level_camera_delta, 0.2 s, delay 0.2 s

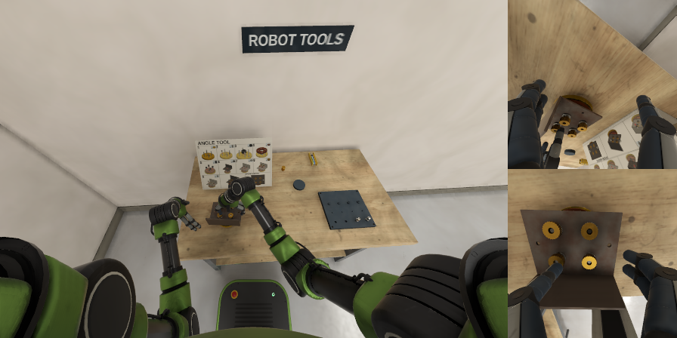R -111 789 352, 0 100 0, 100 0 8, 88, tips 0 -53 146, 12 52 147, -12 52 146. L -305 790 339, 22 97 13, -50 0 86, 126, tips 0 75 145, 12 -74 147, -12 -74 147. Base. Head 0 52. Camera 887, 0 78 62, 100 0 0

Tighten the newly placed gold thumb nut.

R459499497500488501463t500520500i500481500m500480500 L500500500 B500500500 E500500
